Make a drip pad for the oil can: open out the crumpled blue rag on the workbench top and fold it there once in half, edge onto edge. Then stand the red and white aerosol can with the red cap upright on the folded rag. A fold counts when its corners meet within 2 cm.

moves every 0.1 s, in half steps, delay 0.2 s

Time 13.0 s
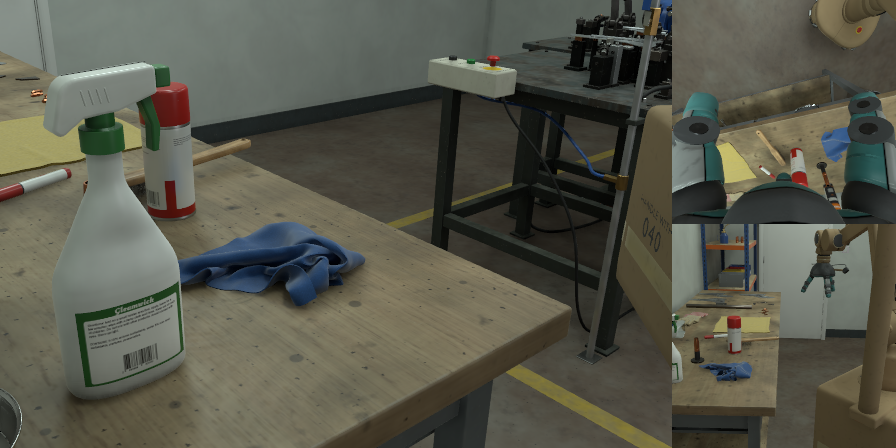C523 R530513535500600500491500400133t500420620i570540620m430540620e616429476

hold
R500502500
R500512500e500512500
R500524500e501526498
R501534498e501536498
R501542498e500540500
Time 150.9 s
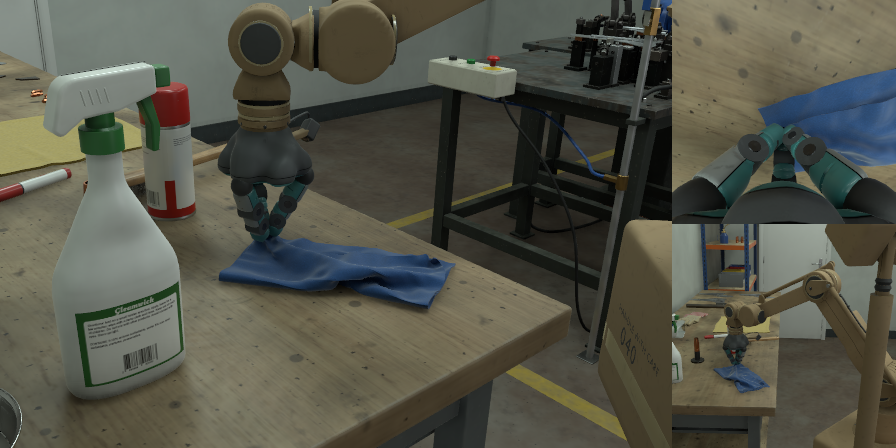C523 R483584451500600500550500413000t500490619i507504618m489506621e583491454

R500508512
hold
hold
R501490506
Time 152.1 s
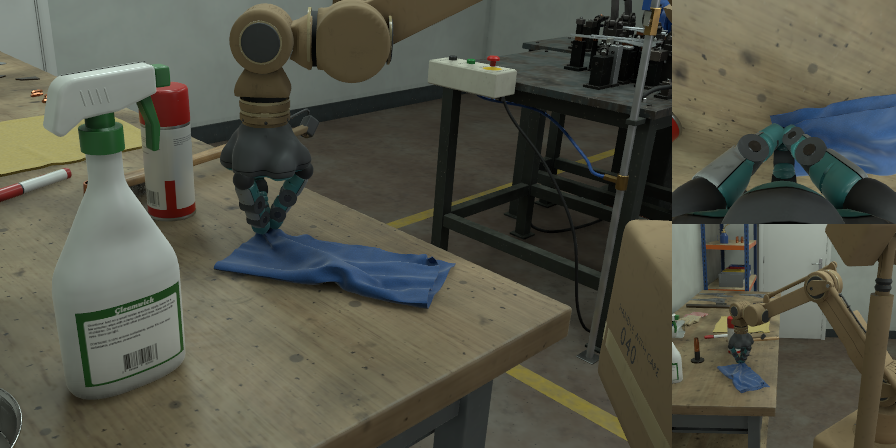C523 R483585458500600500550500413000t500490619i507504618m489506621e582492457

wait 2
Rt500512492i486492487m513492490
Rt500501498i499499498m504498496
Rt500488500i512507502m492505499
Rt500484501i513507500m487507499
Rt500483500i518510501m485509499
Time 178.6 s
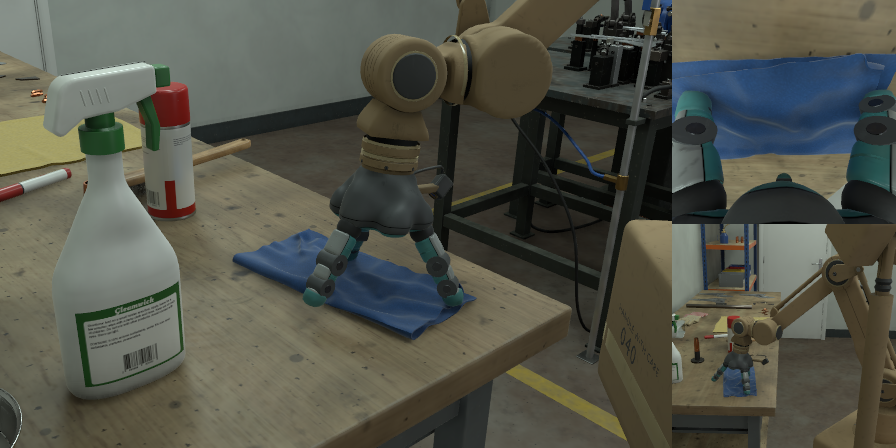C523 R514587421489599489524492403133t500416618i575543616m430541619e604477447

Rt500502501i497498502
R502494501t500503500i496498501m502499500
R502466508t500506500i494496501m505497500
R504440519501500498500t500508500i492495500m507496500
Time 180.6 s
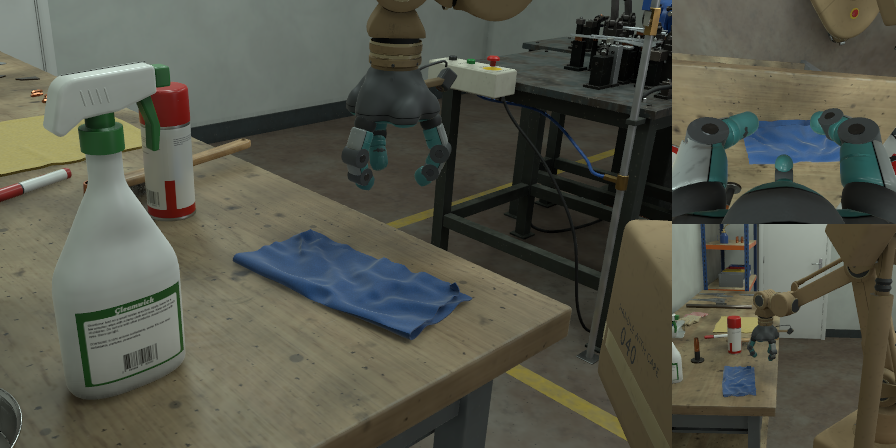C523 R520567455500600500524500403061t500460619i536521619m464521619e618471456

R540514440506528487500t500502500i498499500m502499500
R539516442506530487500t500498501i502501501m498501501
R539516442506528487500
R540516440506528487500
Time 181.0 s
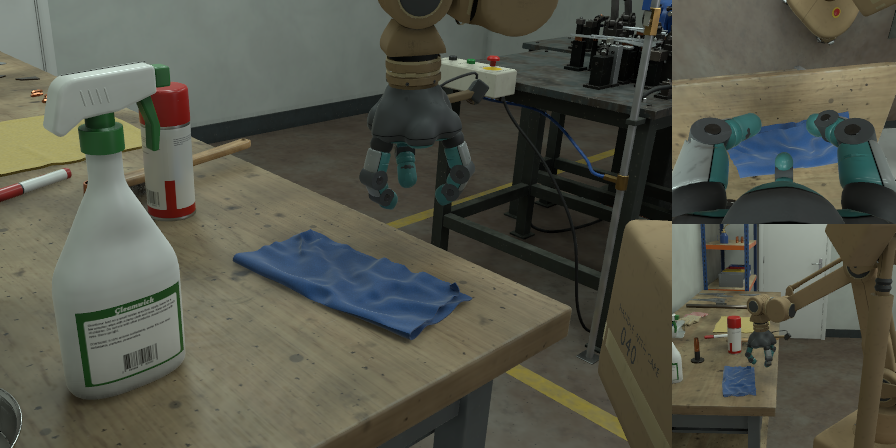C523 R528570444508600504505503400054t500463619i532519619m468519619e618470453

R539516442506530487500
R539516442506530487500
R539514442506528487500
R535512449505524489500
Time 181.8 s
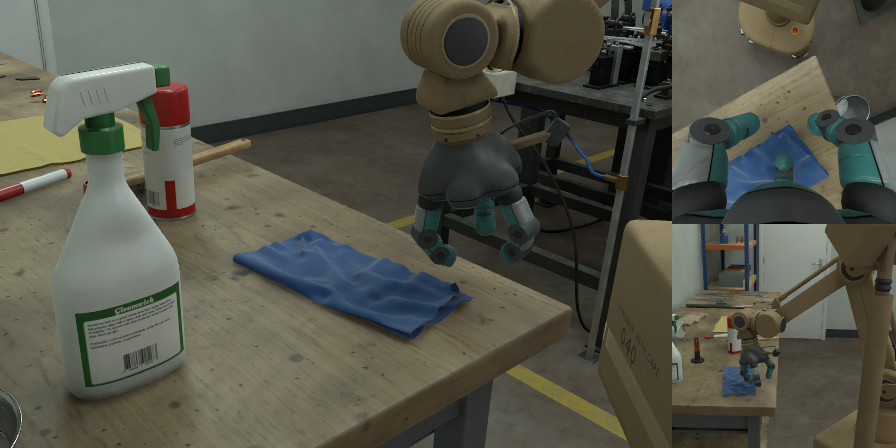C523 R542576423525597506471513405056t500461619i533519619m467519619e616472447

R502518501
R503536502
R508530503
R512516503
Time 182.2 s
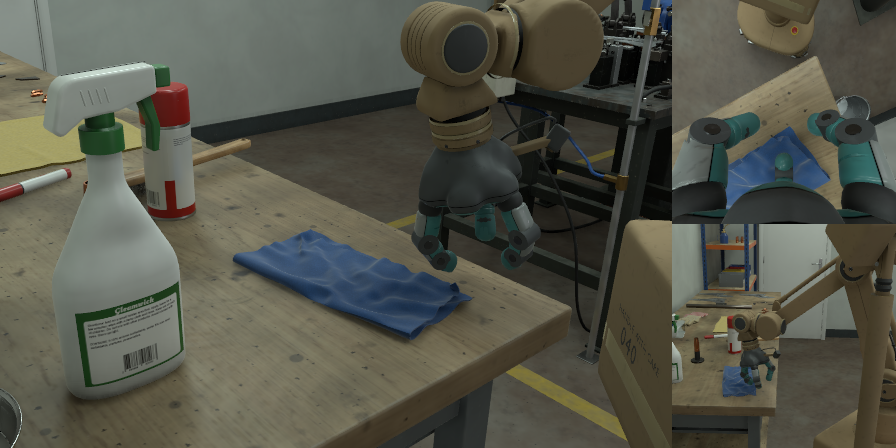C523 R542579423525597506471513405056t500461619i533519619m467519619e615472447

R515508502
R512506503
R512506503
R512506503
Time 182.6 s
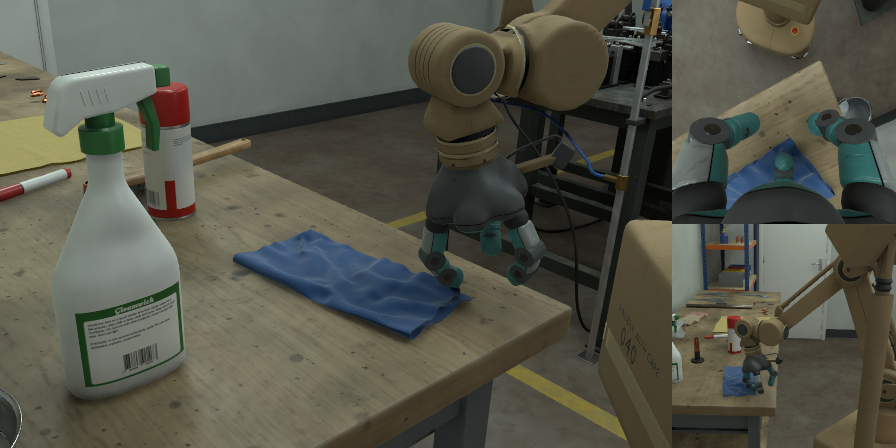C523 R545583423525597506471513405056t500461619i533519619m467519619e614473446

R511506502
R509508501
R506510502
R506510502
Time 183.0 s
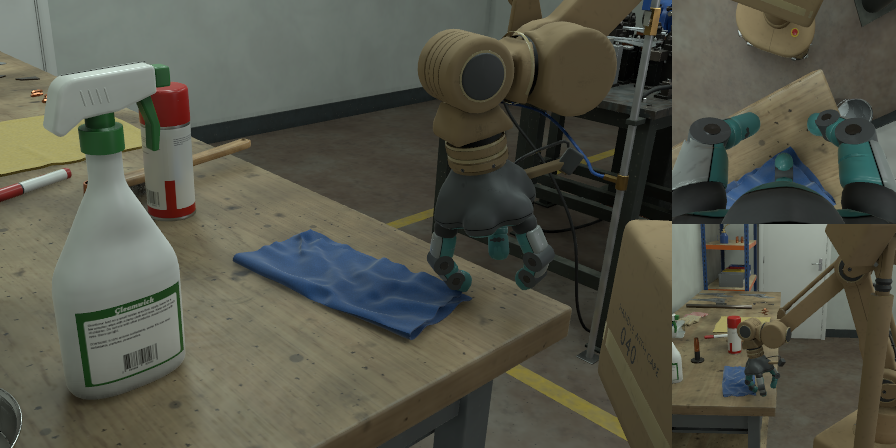C523 R547584424525597506471513405056t500461619i533519619m467519619e614472446

hold
hold
hold
R500502500
R500504500
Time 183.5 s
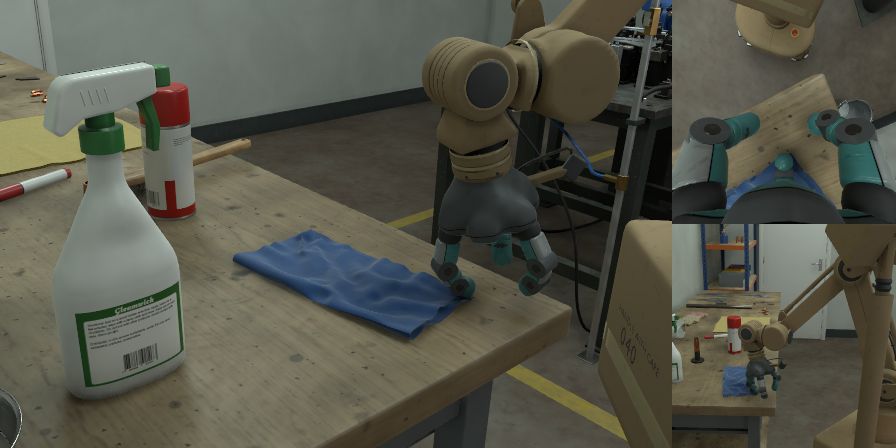C523 R548586424525597506471513405056t500461619i533519619m467519619e614473446

hold
hold
R502502501m499500501
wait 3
Rm499501501
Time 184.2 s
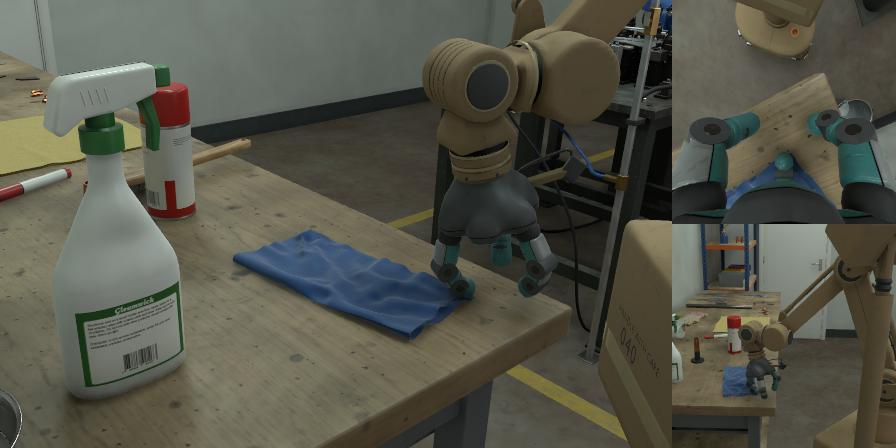C523 R548586424524597505471513405055t500461619i533519619m468519619e614473446

hold
hold
hold
Rm498501501
hold
hold
hold
Rm497501501
Rm497502502
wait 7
Rm496502501
hold
hold
hold
hold
hold
R500484500
R499464502m496502501
R494458510500500500500m499500500
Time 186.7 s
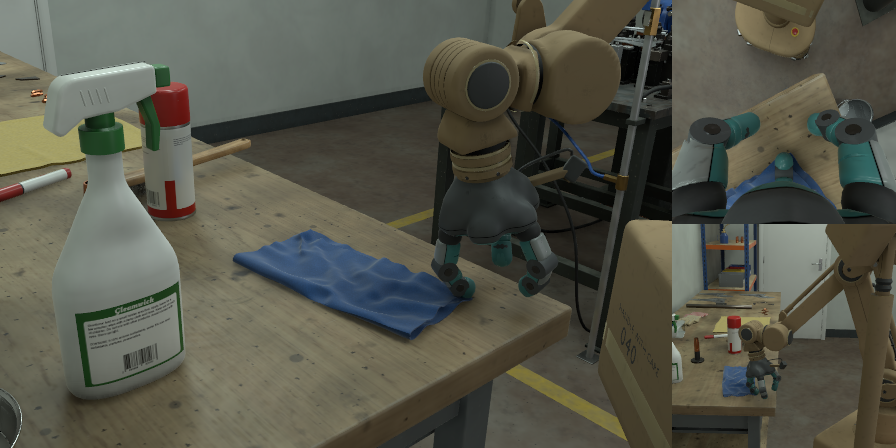C523 R548586424524597505471513405056t500461619i533519619m466519620e614473446

R483462520498500503500m502499499
R465468537497500508500
R453474551499500513500
R449476558496500517500
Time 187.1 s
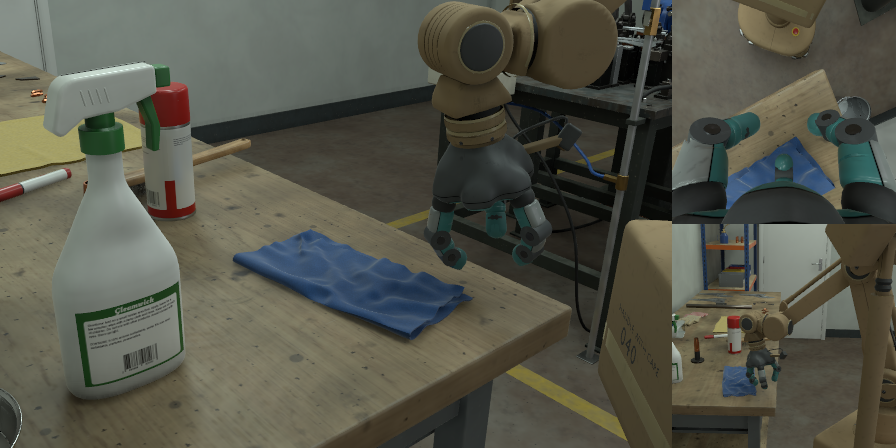C523 R545577427523597505471511405057t500461619i533519619m465520620e619471448

R448476559496500517500
R445476560496500517500
R445478560496500517500
R446478558499500516500
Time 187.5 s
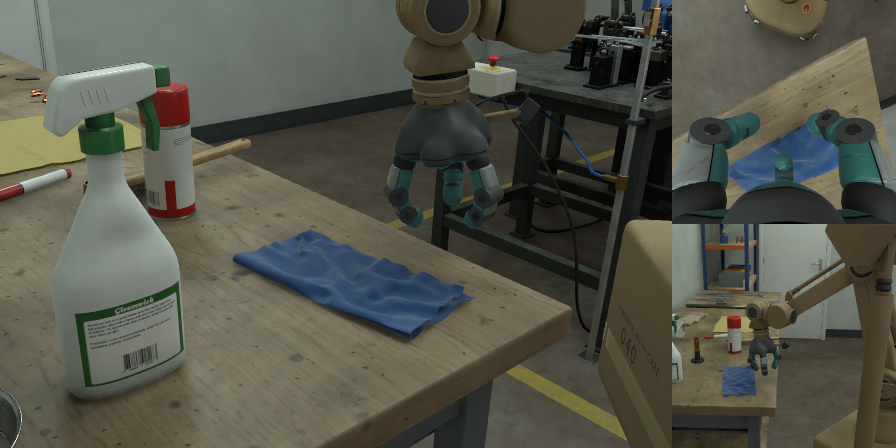C523 R534572440512599502469506405057t500461619i533519619m466520620e620470452

R451478554499500516500
R470486533
R490496512500500504500
hold
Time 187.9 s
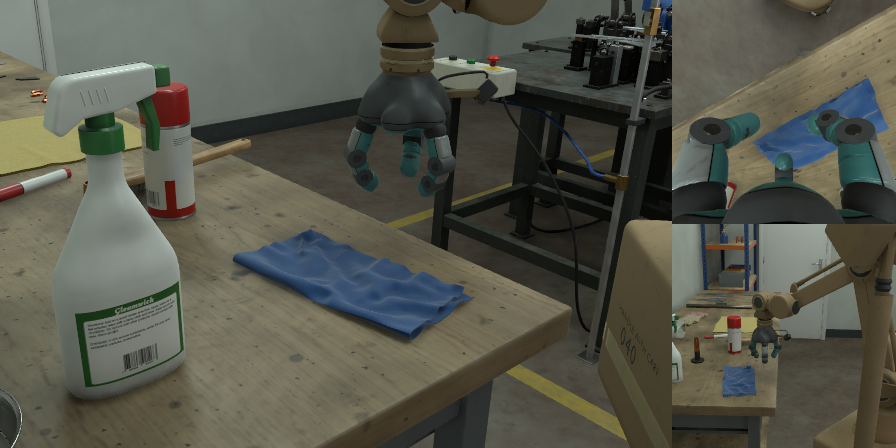C523 R523567452501600500469501405057t500461619i533519619m466520620e620470455

hold
R495494504496514507500t500498500i502501500m498501500
R486490510491526514500t500494500i505503500m495503500
R484488514489530517500t500491500i508505500m493504500
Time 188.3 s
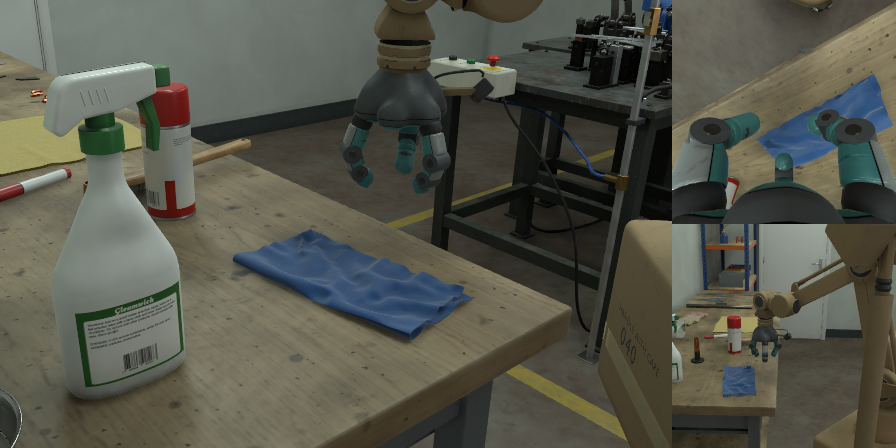C523 R522567453499600500468500405057t500461619i533519619m466520620e620470455

R484488514489532517500t500489500i510506500m491505500
R484488514490532515500t500489500i511506500m490506500
R484488514490530515500t500488500i511506500m489506500
R484488514489530517500t500488500i511507500m489507500
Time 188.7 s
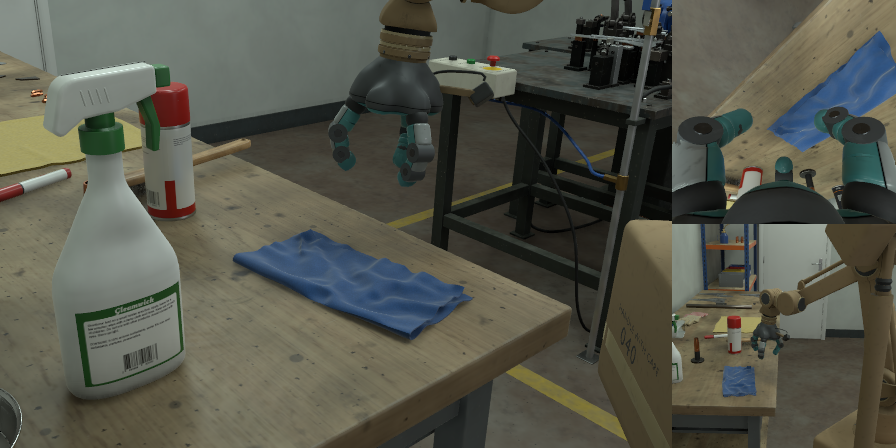C523 R519565455487599494447488416074t500452620i541524619m459524620e623469456

R485488512489530517500t500488500i511507500m489507500
R485488512489530517500t500488500i511507500m489507500
R484488514490530515500t500488500i511506500m489506500
R484488514490530515500t500488500i511506500m489506500
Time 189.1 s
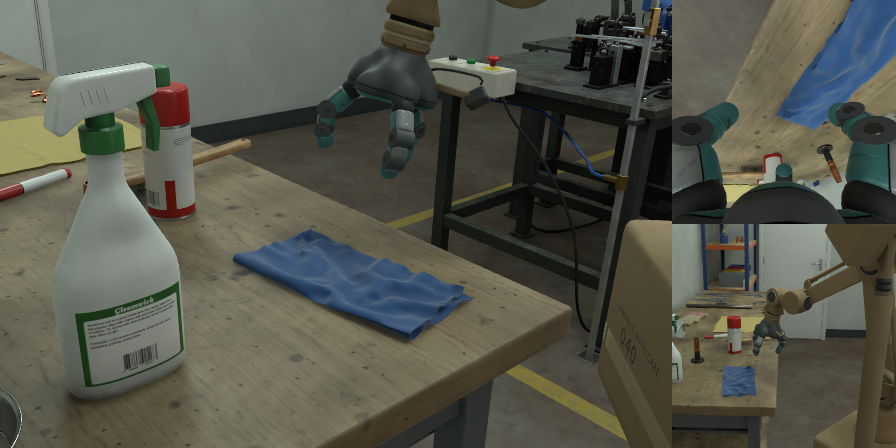C523 R515562458473596491432474432103t500438620i553531620m447531620e627468457

R485488512489530517500t500491500i509505500m491505500
R485488512489532517500
R484488514490532515500
R483490513490530515500
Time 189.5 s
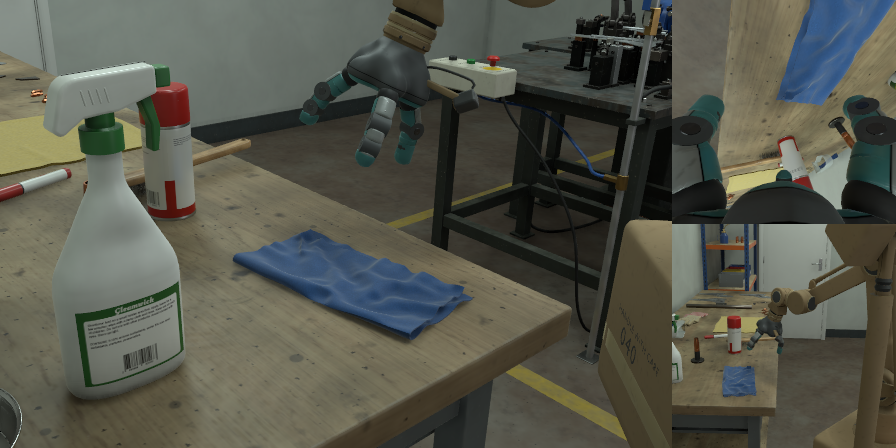C523 R511560461460591491422461452131t500424620i565538620m434538620e630468457

R485490512491530518500
R485488512491530518500
R485488512490530515500
R483490513490530515500
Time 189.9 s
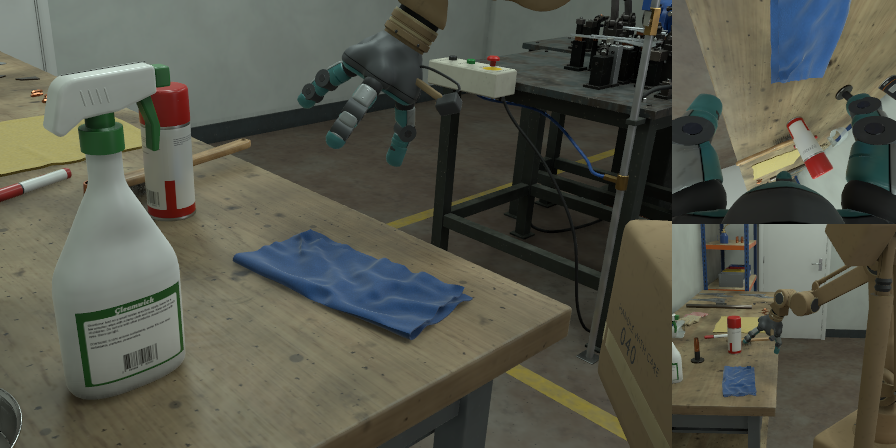C523 R508557464447585496419448475133t500423620i567539620m433539620e632467457

R484490511489530517500
R484492511489530517500
R484494511490530515500
R482496510490530515500
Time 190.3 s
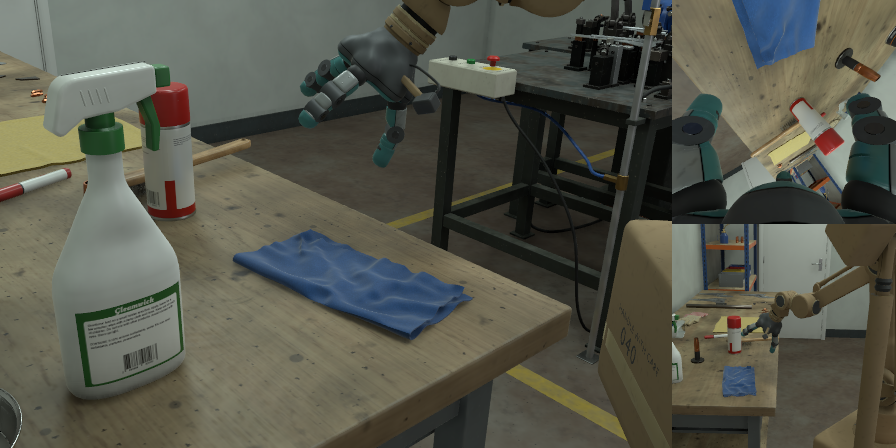C523 R504555467437578503422437498133t500423620i567539620m433539620e633467457

R482498510489530517500
R481498512484524518500
R481500512477516518500
R482502510472512518500
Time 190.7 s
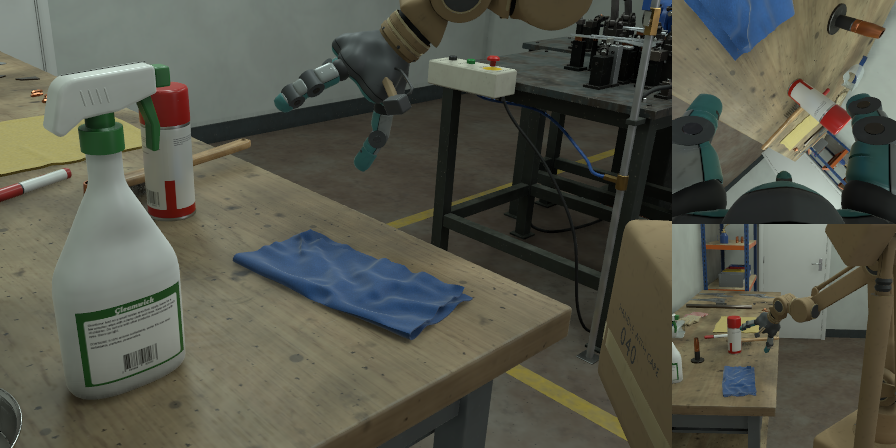C523 R500554469430570511433429521133t500423620i567539620m433539620e632467457

R482502510472512518500
R481504512474512519500
R481506512474512519500
R480506509472512518500
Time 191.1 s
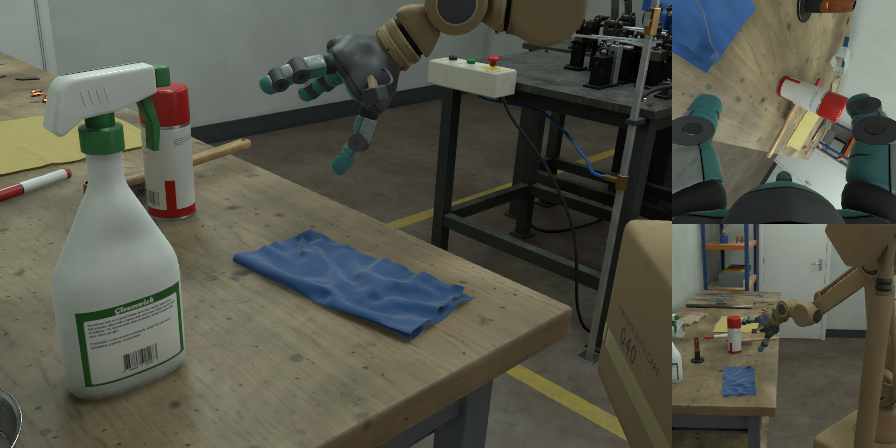C523 R495555471421562505446427542133t500423620i567539620m433539620e628468458

R479508508472512518500
R480510509471512520500
R480510509473512521500
R480508509474512519500
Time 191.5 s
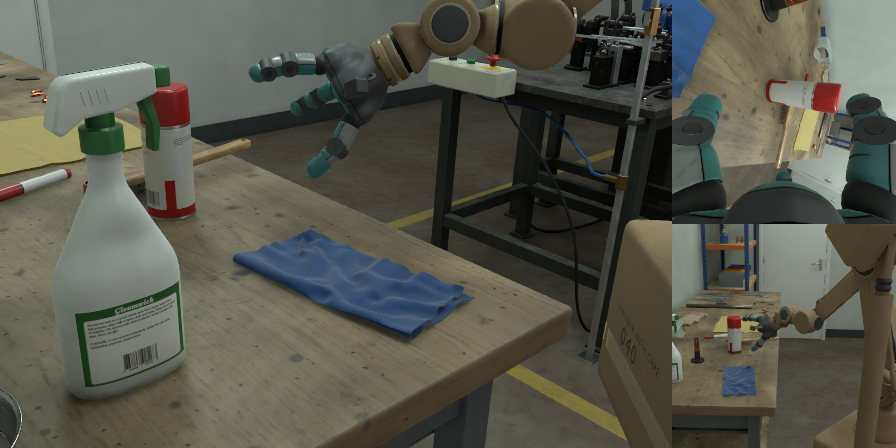C523 R491557473414550501461431562133t500423620i567539620m433539620e622469460

R479508508472512518500
R479510508472512518500
R479510508472512518500
R480510509472514518500
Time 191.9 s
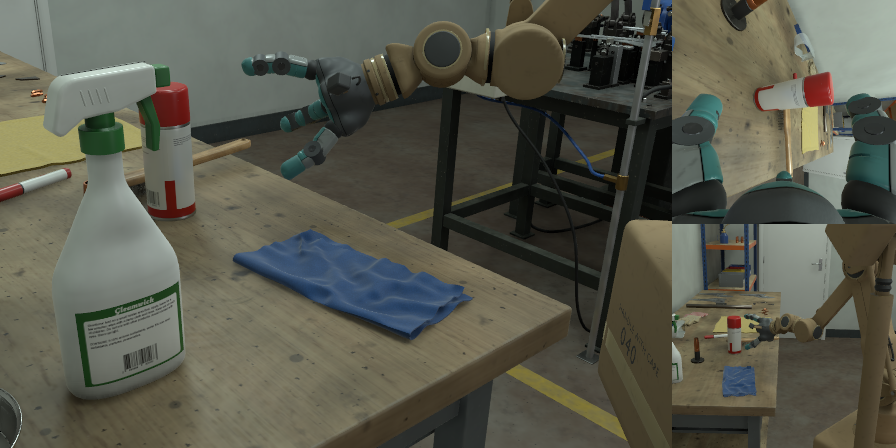C523 R486559475407537501477442578133t500423620i567539620m433539620e614472462

R480510509474514519500
R479508508474512519500
R479508508474512519500
R479508508474512519500
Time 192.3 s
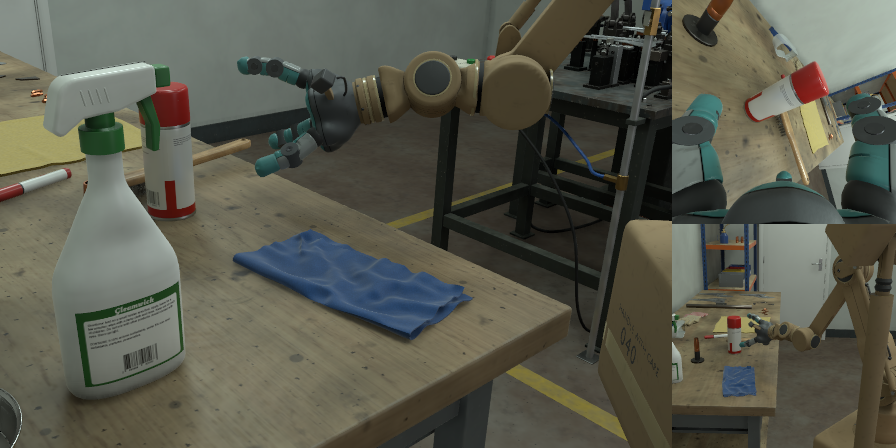C523 R481561477403524504493458590133t500423620i567539620m433539620e604476463

R479510508472512518500
R479510508472514518500
R480508509474512519500
R485506505481508514500
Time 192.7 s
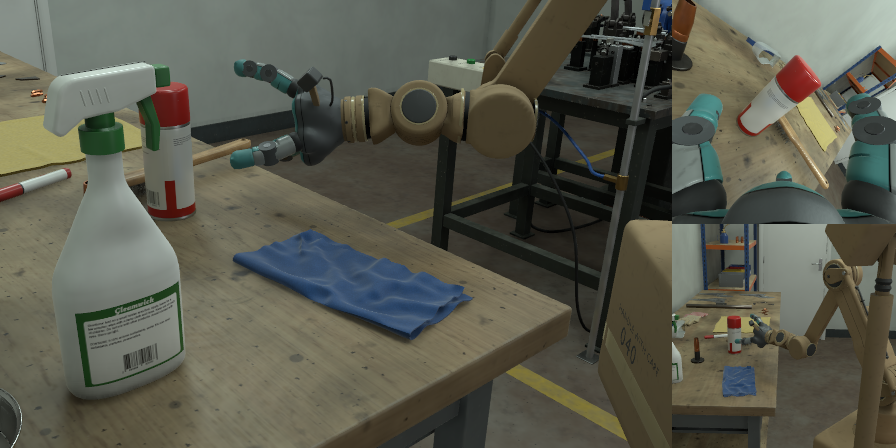C523 R476563479401511509507478597133t500423620i567539620m433539620e595482464

R493502503491504506500
hold
hold
hold
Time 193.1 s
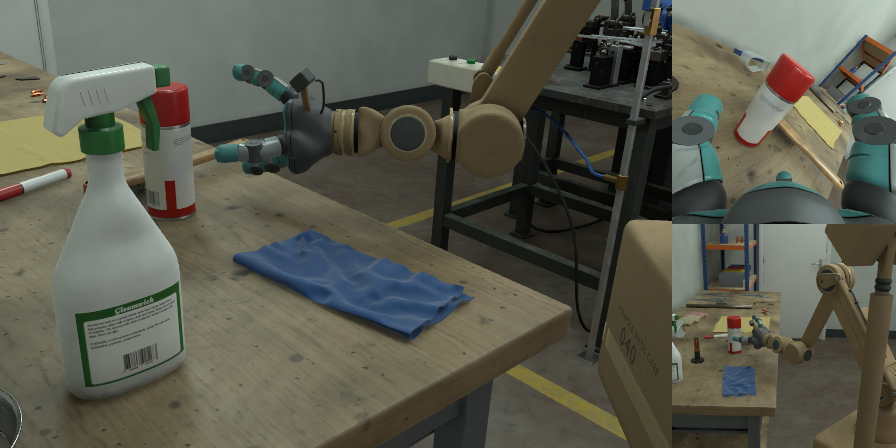C523 R474564480401504513513490599133t500423620i567539620m433539620e589486464

R478504505496502502500
R459508509495502504500
R459510509495502504500
R471506508493504503500
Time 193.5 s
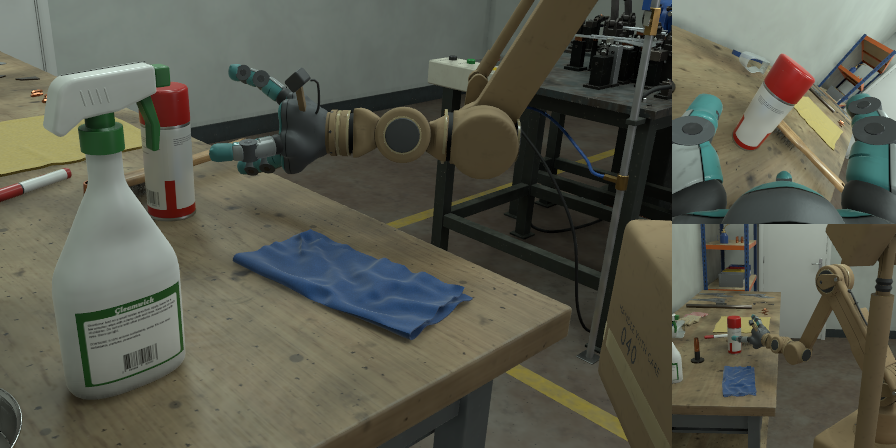C523 R470564481401503513513492599133t500423620i567539620m433539620e588487464

R478504505
R476504504496504502500
R471504505496504502500
R463506505496506502500
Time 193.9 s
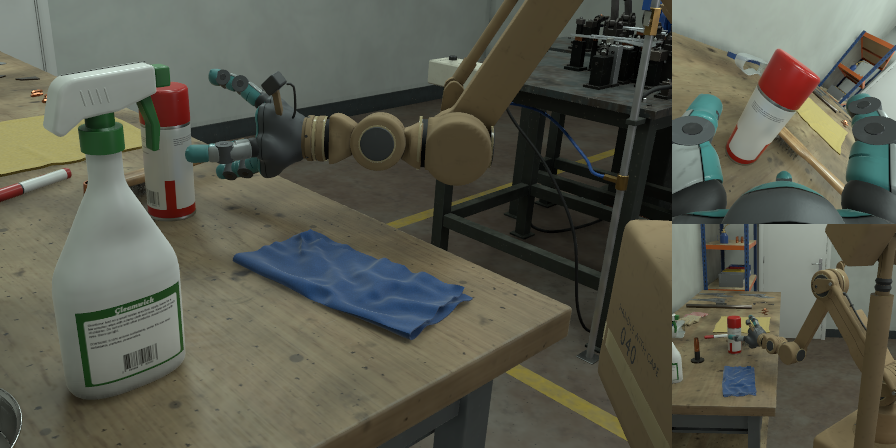C523 R464566482401502514514496599133t500423620i567539620m433539620e583491465

R463504505496506502500
R463502505497506501500
R469500504
R472500503
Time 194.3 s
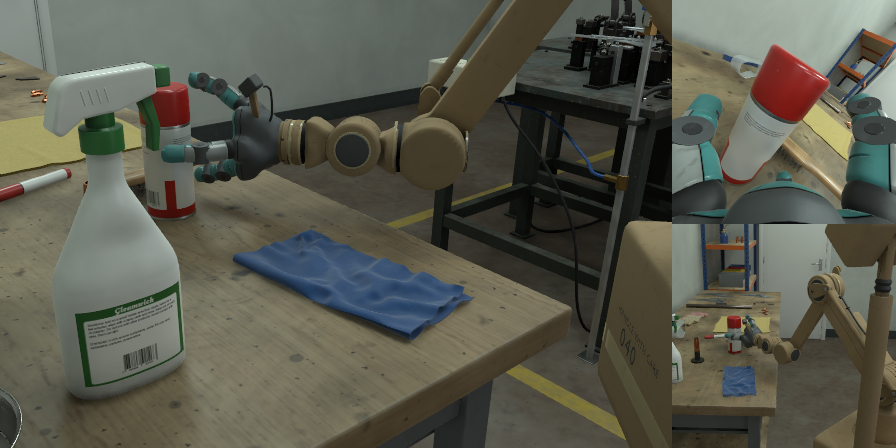C523 R456567484401500514514499599133t500423620i567539620m433539620e580496466

R482500503
R493500500
hold
hold
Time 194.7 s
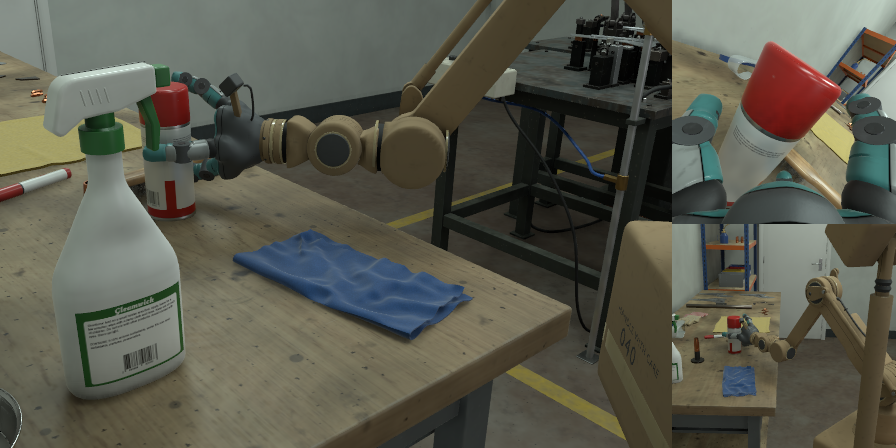C523 R451567485401500515515499599133t500423620i567539620m433539620e577498466

R500500500500500500500
Rt500504500i497498500m502499500
Rt500507500i494496500m505497500
Rt500510500i491495500m508495500
Rt500511499i491495499m509495499
Rt500511500i491495500m508495499
Rt500511500i491495500m508495499
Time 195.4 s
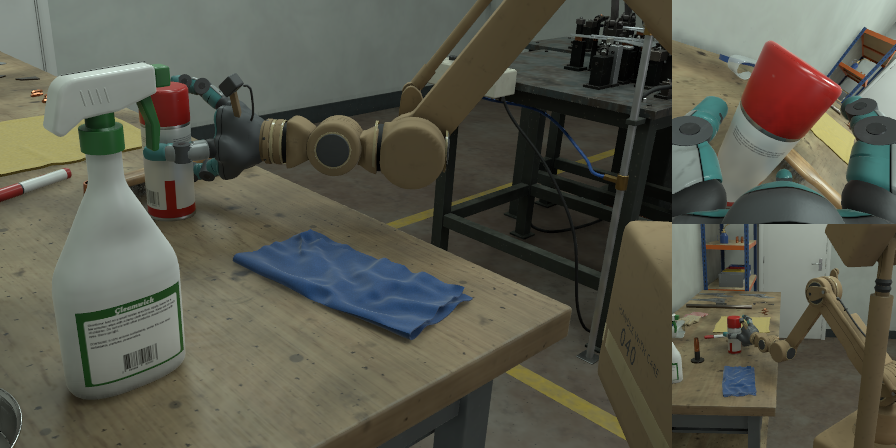C523 R451567485401500515515499599121t500430620i561535620m438536621e577499466

Rt500498500i490494500m508495500
R502498501i490494500m509495500
Ri490494500m510494500
Ri490494500m510494500
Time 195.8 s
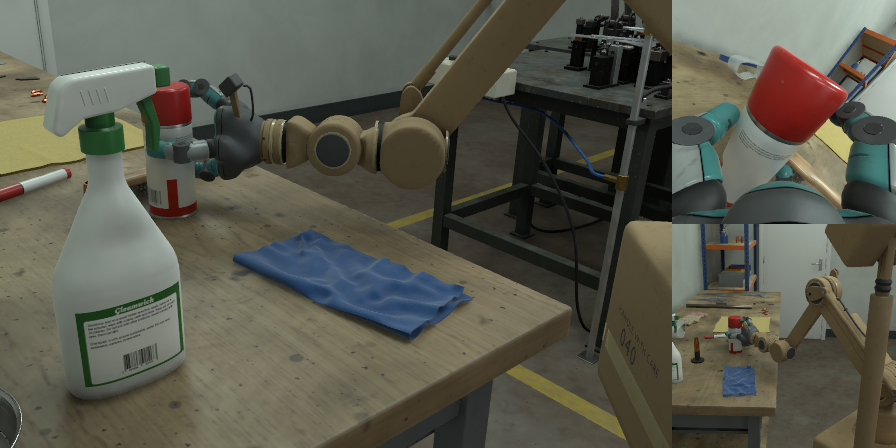C523 R451567485401500515515499599099t500440620i551529620m448530620e577499466

Ri490494500m510494500
Ri489494500m510494500
Ri489494500m511494500
Ri500500499m511494500
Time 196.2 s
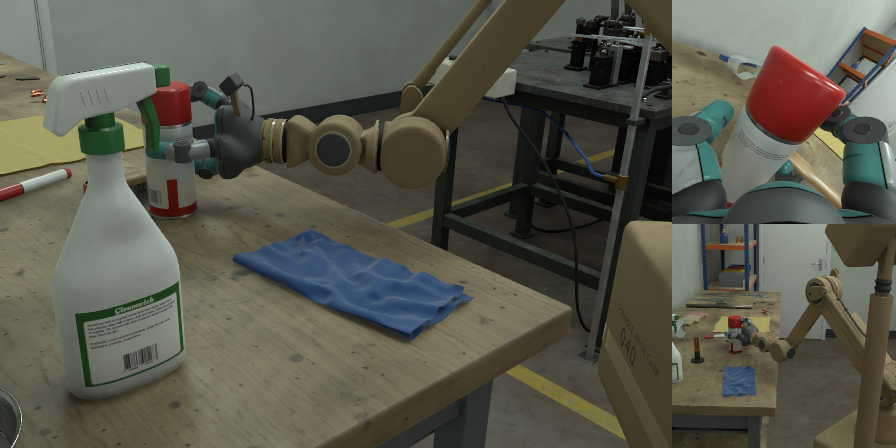C523 R451567485401500515515499599086t500434620i541523620m458524620e577498466

Rm511493499
Rm512493499
Rt500502500i496498499m504498498
Rt500513501i485491495m510494494
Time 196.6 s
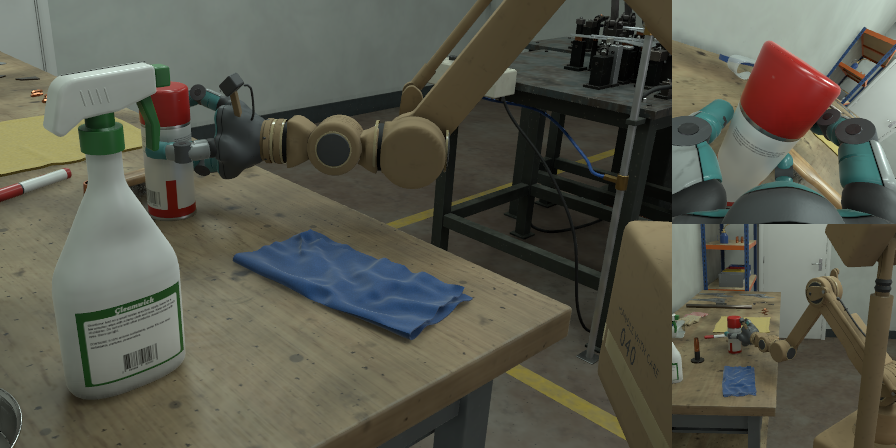C523 R451567485401500515515499599075t500434620i535520620m469518620e577498466

Rt500522499i476486488m517490487
Rt500526498i476486485m520488484
Ri483490490
Rt500525499i488493493m515490489
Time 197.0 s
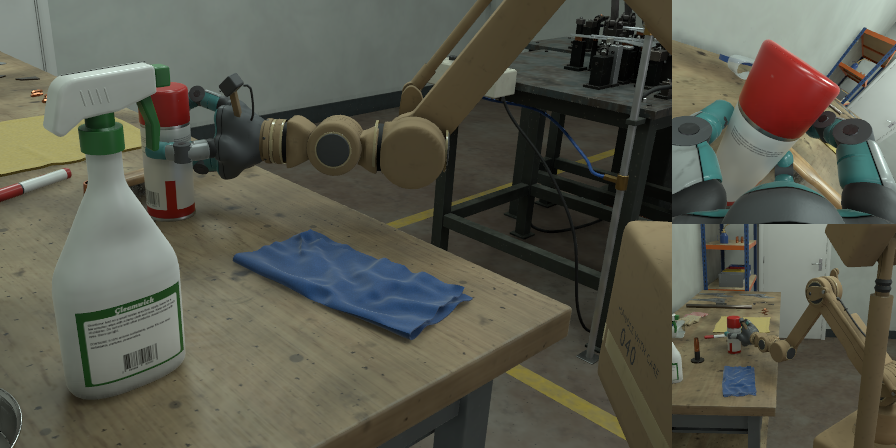C523 R451567485401500515515499599064t500435620i528516617m474515618e577498466

Rt500526499i490493494m512492492
Ri491493494m511491492
Ri491493494m511491492
Ri491492494m511490492
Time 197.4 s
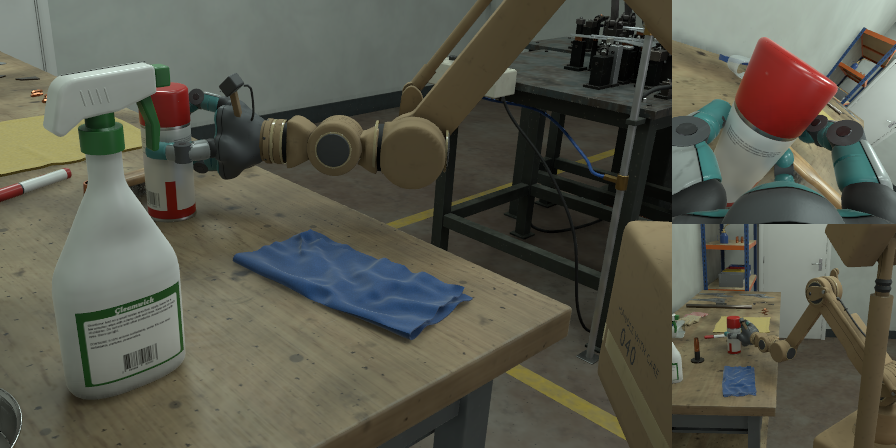C523 R451567485401500515515499599058t500434619i523513615m478513616e577499466

Ri491492494m510490492
Ri492491493m510489491
Ri492491493m510489491
Ri492491493m509488491
Ri492490493m509488491
Rt500525499i493490494m508488492
Ri493490494m508488492
Ri493490494m508488492
Ri494490494m507487492
R501498498i494490494m507487492
Ri494490494m507487493
Ri495489495m506487493
Ri495489495m506487493
Ri495489495m506486493
Ri496489495m505486493
R500478500498500496500i496489495m505486493
R501452498498500492500i496489495m505486493
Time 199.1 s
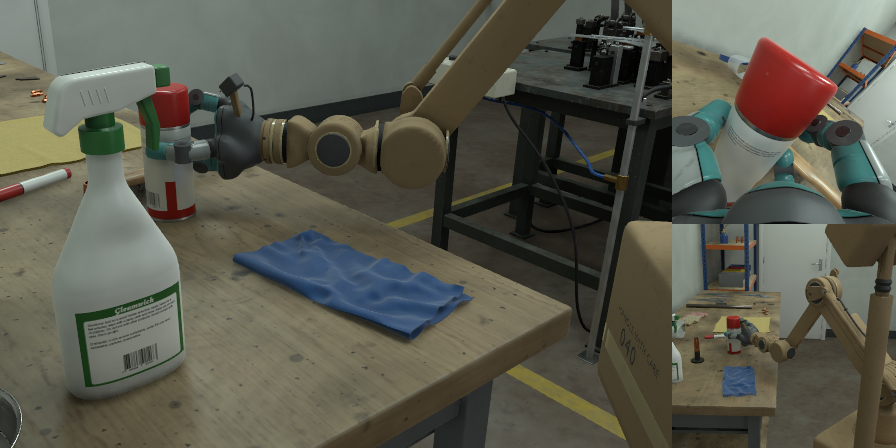C523 R451567485401500515515499599058t500434619i523513616m478513616e577498466

R511442493498498489500i497489495m504486494
R520450484498494489500i497489495m504486494
R527466477499488494500i497488495m504486494
R532480473500484500500i497488495m504486493
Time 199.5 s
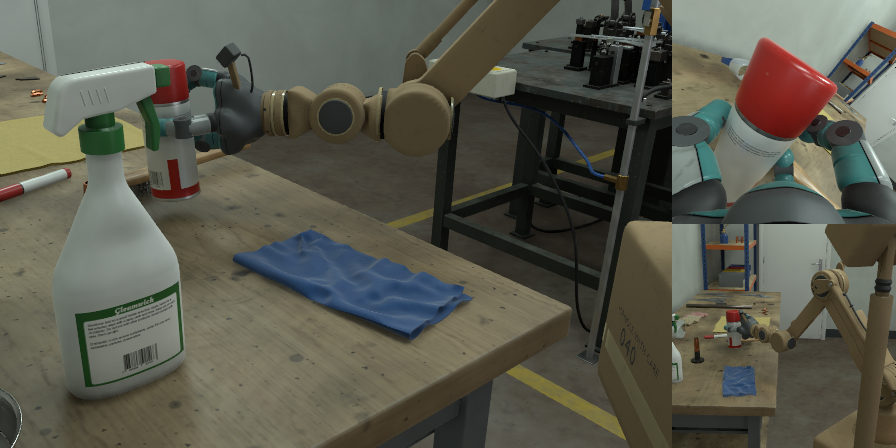C523 R452558484401507513513500599058t500434619i523513616m478513616e583492465

R531486470500484500500i498488496m504486494
R538490463500480500500i498487495m504486494
R550492451499474502500i498487495m504486494
R556492445498470503500i499487495m504487494
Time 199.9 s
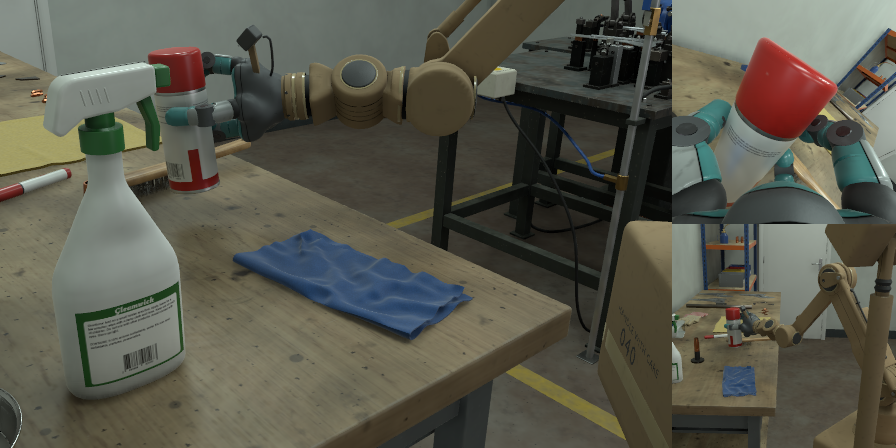C523 R458554477400509502502500600059t500434619i523513615m478513616e591486464

R558496442500466504500t500524499i499487496m504487495
R559498440498464506500i499487496m504487495
R559500440498464506500i499487496m504487495
R561500441498466503500i499487496m504487495
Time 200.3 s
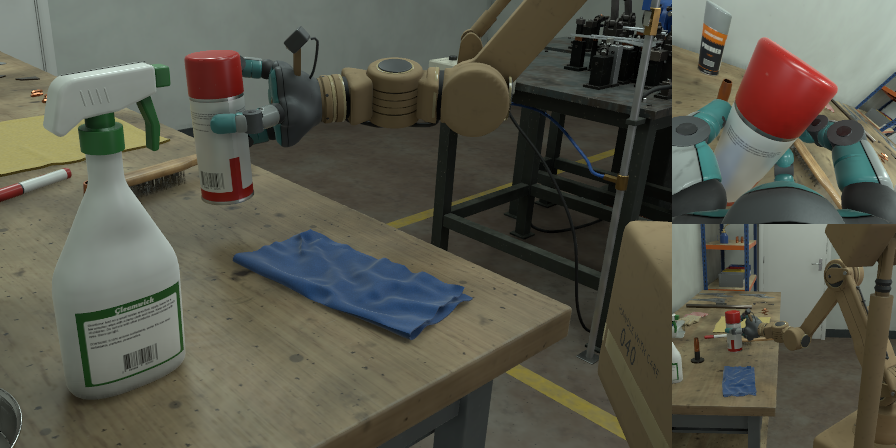C523 R471553465402507479479500598059t500434619i523513615m478513616e596482464

R563502445499466502500i499487496m504487494
R565502446499466502500i499487496m504487494
R562504447497466501500i499487496m504487494
R563504445497464501500i499487496m504487494
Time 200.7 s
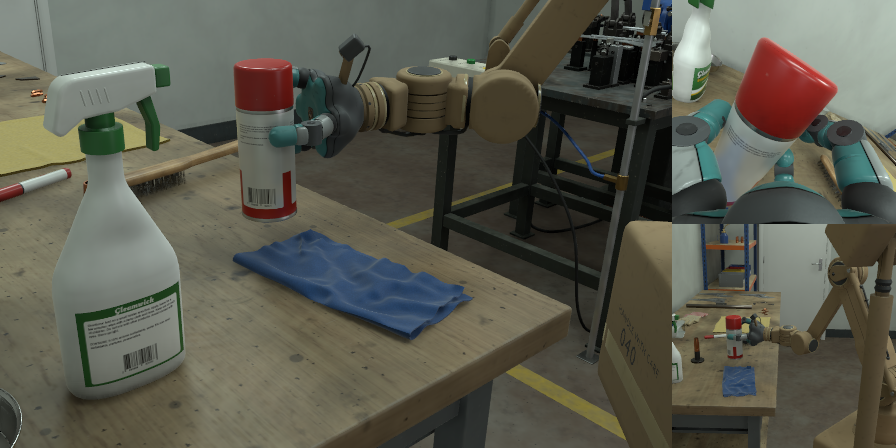C523 R484554452411503455455500589059t500434619i523513615m478513616e599480464

R565504446499464502500i499487496m504487494
R560508450499468502500i500487497m504487495
R552512455497470501500i500487497m504487495
R538524467497478501500i500487497m504487495
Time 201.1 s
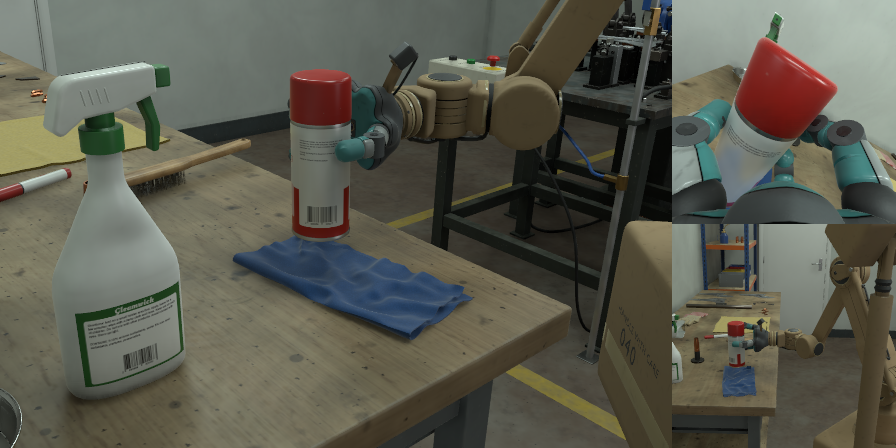C523 R498554440425501434434500575059t500434619i523513615m478513616e601479464

R520538484500488500500i500487496m504487494
R506536494i500487496m504487494
Ri500487496m504487494
Ri500487497m504487495
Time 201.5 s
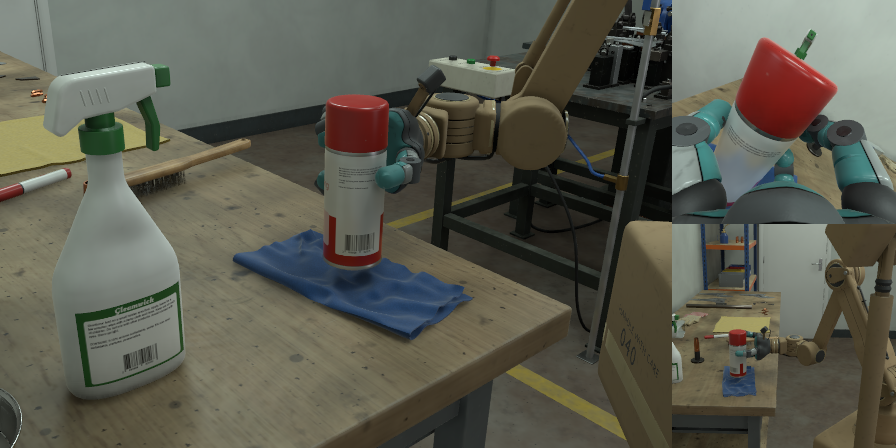C523 R505560434434500425425499566059t500434619i523513615m478513616e597482465

Ri500487497m504487495
R500500500i500487497m504487495
R500500500498500499500i500487497m504487495
R502500501i500487497m504487495
